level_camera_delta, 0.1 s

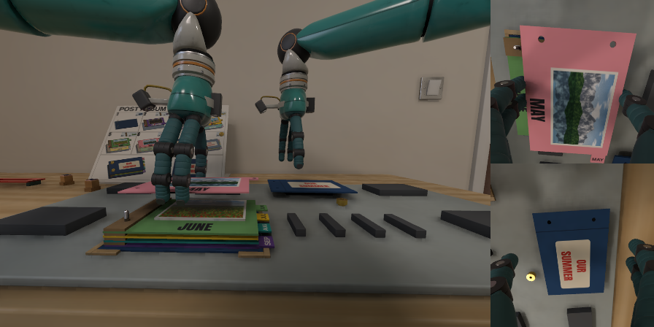R 105 28 401, 0 100 0, 7 0 100, 126, tips 0 -75 145, 12 74 147, -12 74 146. L -84 55 262, -6 100 -4, 1 4 100, 105, tips 0 63 146, 12 -60 147, -12 -60 147. Base. Head 1 6. Camera 116, 0 10 99, 100 0 0

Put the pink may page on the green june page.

R500500500t500500500i500500500m500500500 L500500499500500500485t500492501i500507501m500506501 B500500500 E501500
